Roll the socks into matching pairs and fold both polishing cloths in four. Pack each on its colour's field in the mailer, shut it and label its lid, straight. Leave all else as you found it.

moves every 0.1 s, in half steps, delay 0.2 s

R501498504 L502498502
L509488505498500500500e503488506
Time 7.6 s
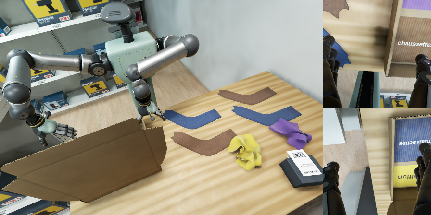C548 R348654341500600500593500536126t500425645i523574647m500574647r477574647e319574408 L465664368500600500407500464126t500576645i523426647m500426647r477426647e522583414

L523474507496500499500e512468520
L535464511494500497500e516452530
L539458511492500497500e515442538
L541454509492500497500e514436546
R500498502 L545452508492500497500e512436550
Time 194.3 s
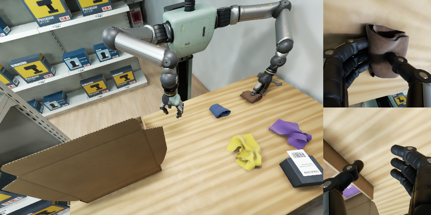C548 R497657375500600501599500485045t500468645i523531647m500531647r477530647e438566415 L644694436471594481421465449030t500526645i523478647m500478647r477478647e677591515

L501496504512500483500t500505500i500493500m500493500r500493500
L500492502510500483500t500510500i500490500m500490500r500490500
L496488499510500483500t500510500e488478454
L492482499510502485500e483474447
L492476497510500485500t500503500r500497500e484474454
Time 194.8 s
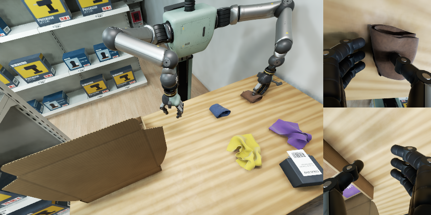C548 R497657375500600501599500485045t500468645i523531647m500531647r477530647e438566415 L645693437487599491417484447046t500533645i523469647m500469647r477469647e674587506

L492472497510500485500t500499500e484478456
L490470499510500485500t500499500i500499500r500499500
L488468496508500485500
L489468494508500487500
L487468494508500489500
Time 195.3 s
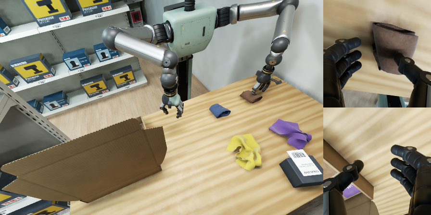C548 R497657375500600501599500485045t500468645i523531647m500531647r477530647e438566415 L644686436500600500416500446053t500537645i523466647m500466647r477466647e670581495

L489472494507500491500
L494484499
L498494502
hold
hold
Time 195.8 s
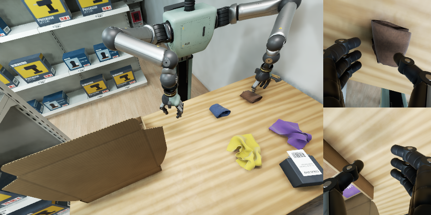C548 R497657375500600501599500485045t500468645i523531647m500531647r477530647e438566415 L641680434508600505416510447053t500537645i523466647m500466647r477466647e667577489

Lt500502501i500496501m500497501r500496501
Lt500511503i500484501m500488502r500484501
Lt500522503i500455496m500474502r500455496
Lt500532500i500449491m500468500r500449491
Lt500531498i500450482m500471498r500450482
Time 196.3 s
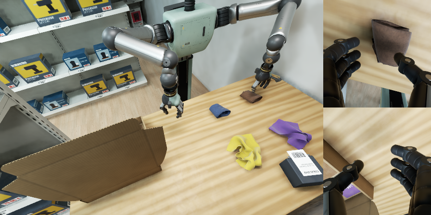C548 R497657375500600501599500485045t500468645i523531647m500531647r477530647e438566415 L641680434508600505416510447059t500539646i523461648m500463648r477461648e667577489

Lt500521497i500473487r500473487
Li500486491m500492498r500487491
Lt500505498i500493495r500493494
Lt500503499i500495496
L505494495498500500500t500498499i500497497m500503500
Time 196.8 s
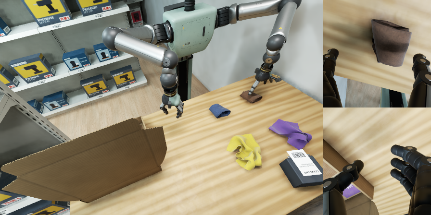C548 R497657375500600501599500485045t500468645i523531647m500531647r477530647e438566415 L641680435508600505416510447126t500573646i523401633m500427647r477402633e667577489

L514488482494502499500t500498501i500499499m500504502r500499499
L524484471492504499500t500494502i500502502m500510503r500502502
L529482465490504499500t500499499i500499499m500501499r500499500
L529482461490506501500t500496499m500503498
L530482457488506500500t500494499m500503498
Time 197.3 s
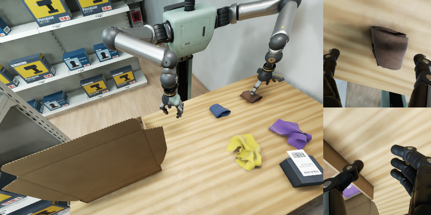C548 R497657375500600501599500485045t500468645i523531647m500531647r477530647e438566415 L645678429509600501415508448122t500572646i523398630m500432649r477399630e667576490

L532484456488506498500t500491499m500508499
L532486454488506498500t500490500i500498498m500510500
L531488450486506500500t500491500m500511500e493496489
L531492448486506500500t500493500m500511500
L531496446488506498500t500494500m500511500
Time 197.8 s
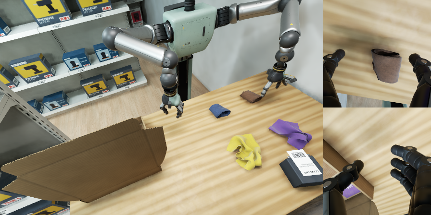C548 R497657375500600501599500485045t500468645i523531647m500531647r477530647e438566415 L653674417508599490412502452102t500562645i523400632m500441647r477397629e667575490

L531500446493504495500t500494499m500510500
L530504443493504495500t500493499m500510500
L530506443493504495500t500492499m500505500
L529510445493504495500t500492500m500505500
L527512447495504495500t500491500m500505500
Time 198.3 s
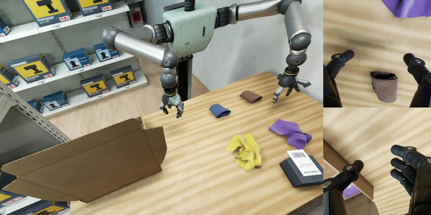C548 R497657375500600501599500485045t500468645i523531647m500531647r477530647e438566415 L661674402509598482410501456081t500554645i523400632m500455647r477397629e664577484

L525514449495504495500t500491500
L525514449493504495500t500491500m500505500
L524516453495504495500t500492500m500505500
L520518456495504495500t500491500m500505500
L517518460495504495500t500489500m500505500
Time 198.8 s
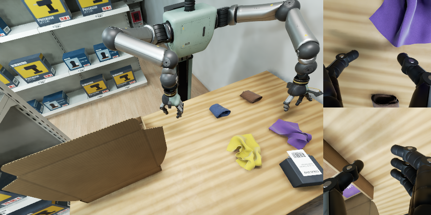C548 R497657375500600501599500485045t500468645i523531647m500531647r477530647e437566415 L669678387512596477408502460063t500543645i523400632m500462647r477397629e658581474

L515518466494502497500t500495500m500505500
L509514475496502497500t500495500m500505500
Lm500504499
Lt500493499i500499499m500509498r500502502
L501498504t500499500i500497497m500501500r500501500
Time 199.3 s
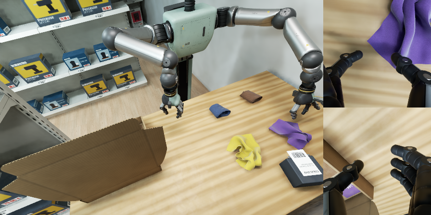C548 R497657375500600501599500485045t500468645i523531647m500531647r477530647e437566415 L673683375514595473407503463045t500532645i523400632m500469647r477397629e652587465

Lt500495499i500498498m500506499
Lt500501500i500496496m500498501r500499499
Li500497497r500496496
L500500502t500500501i500497498m500498501r500496496
L500512498500498500500r500496496
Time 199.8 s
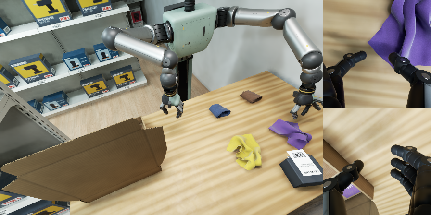C548 R497657375500600501599500485045t500468645i523531647m500531647r477530647e437566415 L674683375515595473407503463037t500529645i523401632m500474646r477400632e652587466

L501524494t500499500i500496497m500502500r500497497
L501532490502496500500t500497499m500504499r500497497
L502532486t500494498i500501501m500510498r500499499
L502534488500496500500t500499500i500500499m500501500r500497497
L503530492t500496499i500499499m500504499r500497497
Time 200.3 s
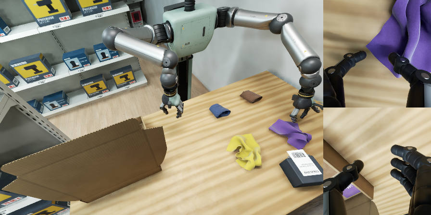C548 R497657375500600501599500485045t500468645i523531647m500531647r477530647e437566415 L674690373515595474408504461032t500527645i523399630m500477646r477401633e647593461

L503520496500498500500t500500501i500498498m500497501r500497498
L502512500
L497514504i500496496r500496496
L497516506r500497497
L499514504
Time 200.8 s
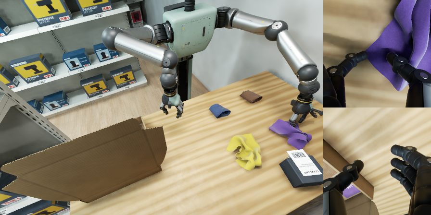C548 R497657375500600501599500485045t500468645i523531647m500531647r477530647e437566415 L674696371515596475409504459031t500525645i523400632m500477646r477400631e644599458

L500514502i500498498
L498512502
L497510504
L499510504t500501500
hold
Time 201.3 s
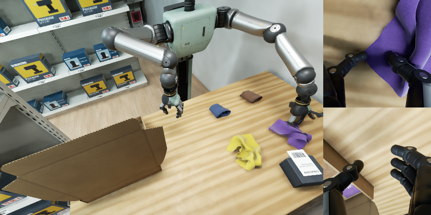C548 R497657375500600501599500485045t500468645i523531647m500531647r477530647e437566415 L674699371515595474409503459030t500524645i523401632m500476646r477398629e643601457

L501510504502500498500t500502501
Lt500503501
hold
Lt500501501m500501500
L501510506t500499500m500504499r500500501
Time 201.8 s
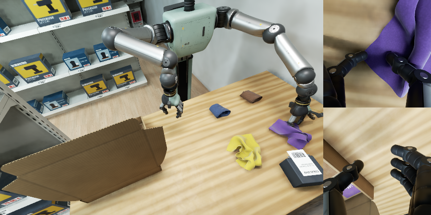C548 R496657375500600501599500485045t500468645i523531647m500531647r477530647e438566415 L674699371515595474409503459030t500524644i523401632m500476646r477398629e642601457

Lt500496499i500499499m500509497r500504504
L501510506503500496500t500492498i500503502m500513496r500506505
L501510506503498494500t500494499i500506505m500509497r500508506
Lt500492499i500506504m500509498r500507506
L503508506503498496500t500495500i500504503m500503500r500507505
L505510507t500493499i500503502m500505499r500507504
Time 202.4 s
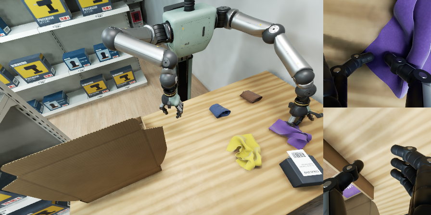C548 R496657375500600501599500485045t500468645i523531647m500531647r477530647e438566415 L674699370516595475409505459014t500520643i523407637m500488643r477404635e642601456

L503510508503500496500t500496500i500505503m500502500r500507504
Lt500494500i500503502m500505499r500507504
L503510508503498496500t500497500i500503502m500502500r500507504
L503510508503498494500t500495500i500503502m500504499r500507504
Lt500498500i500502501m500501500r500507503
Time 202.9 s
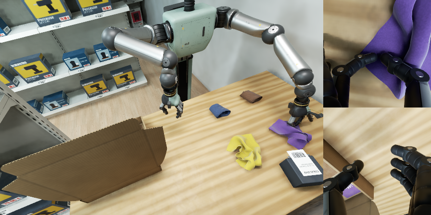C548 R496657375500600501599500485045t500468645i523531647m500531647r477530647e438566415 L674699370518595476409507458002t500514642i523412641m500494642r477414641e641602456

L505508509505498495500t500496500m500504499r500505502
L505508509505498495500t500498501m500501501r500504502
L503508508503498494500t500496500i500501501m500504499r500501501
L503508508503498494500t500496500i500502501m500506498
Lt500495499i500501501m500507497
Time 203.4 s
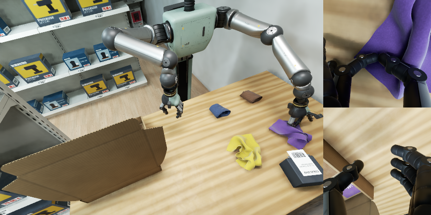C548 R496657375500600501599500485045t500468645i523531647m500531647r477530647e438566415 L674699370523595478410511457000t500510642i523414642m500495643r477422645e639602454

Lt500495499i500498499m500507497
Li500499499m500507497
Lt500495499i500497498
hold
Li500501500
Li500501501m500508497
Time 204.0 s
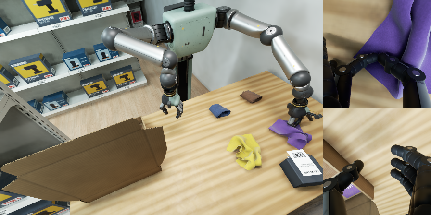C548 R496657375500600501599500485045t500468645i523531647m500531647r477530647e438566415 L674699370524595478411513457000t500509642i523414642m500495643r477422645e638602454

Lt500505503i500489492m500493503r500481489
L502502512500500502500t500506504i500487490r500480488
L498494514499502504500t500509504m500492503r500483489
L492488513497502506500t500513504i500493495m500492502r500492494
L488482513497502508500t500509503m500497501
L491482511497502508500t500508501m500495500r500496497
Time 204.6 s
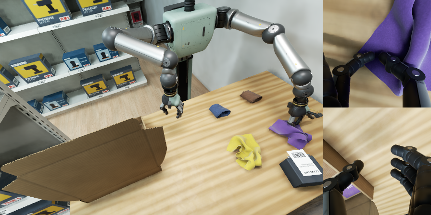C548 R497657375500600501599500485045t500468645i523531647m500531647r477530647e438566415 L673698372521595477410510458010t500515645i523405636m500488646r477404635e642599456

L495486507497504508500t500499499i500495495m500499500r500496496
L497494506t500500498m500496500r500496496
Lt500498498m500499500
L499498504498500502500t500502499m500496500r500498498
L499498504t500501500m500499500
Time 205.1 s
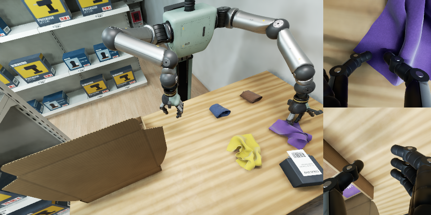C548 R497657375500600501599500485045t500468645i523531647m500531647r477530647e437566415 L672696373516595475409505459018t500520645i523398630m500484647r477402633e646597459

L499498504500500502500t500504500m500496500
L499500504t500507500m500493500r500495495
L499504504t500510500m500490500
L499508504t500512500m500488500
L499510504t500512500m500488500
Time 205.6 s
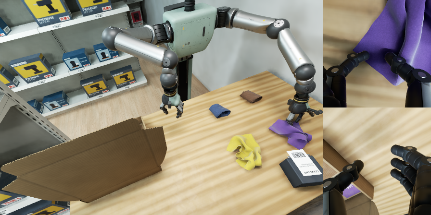C548 R497657375500600501599500485045t500468645i523531647m500531647r477530647e437566415 L672696373515596475409503459031t500525645i523397629m500476647r477403634e646597460

L499512504t500510500m500490500
L500510502
L500508502
Lt500503500
Lt500503500
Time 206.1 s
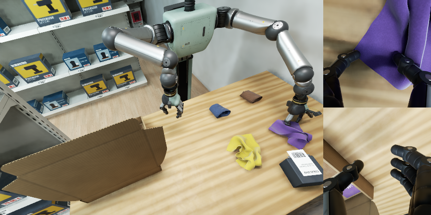C548 R497657375500600501599500485045t500468645i523531647m500531647r477530647e437566415 L672699373515596474409503459055t500536645i523397629m500464647r477402634e646599459

Lt500504500
hold
Lt500502501m500501500
Lt500498500i500501501m500505499
L499504504t500494500i500502502m500510499r500498498
Lt500490499i500505504m500515497r500502501
L503504504i500506505m500512498r500505504
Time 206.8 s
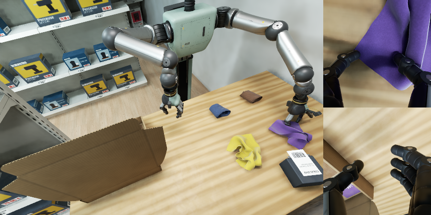C548 R497657375500600501599500485045t500468645i523531647m500531647r477530647e438566415 L672699373514596474409503459053t500536644i523398629m500466646r477402634e646599459

L507504505t500499501i500498499m500497501r500492493
L507504507t500501501m500494502r500490492
Lt500501501r500494495
L505506507m500500501r500496496
L505506507t500499500m500502500
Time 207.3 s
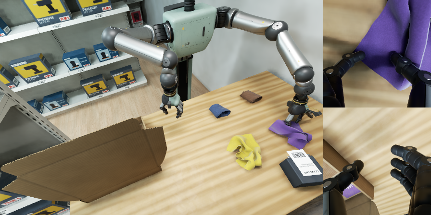C548 R497657375500600501599500485045t500468645i523531647m500531647r477530647e437566415 L672699373514596474409503460043t500532645i523397629m500471646r477399631e646599459

Lt500495499i500502501m500508498r500501500
L505506507t500491499i500505504m500512497r500506505
L507506507t500490498i500508507m500512497
Lt500489498i500507505m500511497r500506505
L505506509t500489498i500505503m500510498r500507505
